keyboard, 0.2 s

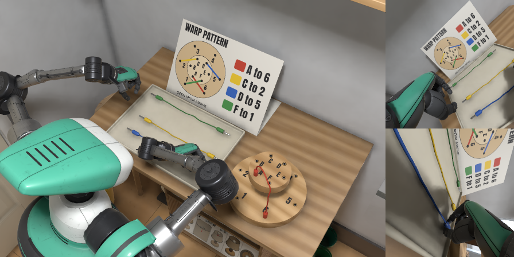R -44 1335 812, 53 75 -38, 58 0 81, 2, tips 15 35 125, 15 60 126, 6 44 73, -10 40 65, -21 40 59. L -263 1145 999, 0 100 0, -66 0 -76, 12, tips 15 -28 124, 15 -65 126, 6 -44 74, -10 -40 66, -21 -39 60. Base. Camera 1356, -4 80 59, 100 5 0

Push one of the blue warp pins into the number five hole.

R> a1 r9 w2 i1 j2 x2 thumb 2 9 -5 index 2 -9 -5 middle 0 0 -1 ring 0 0 -2 little 0 0 -1
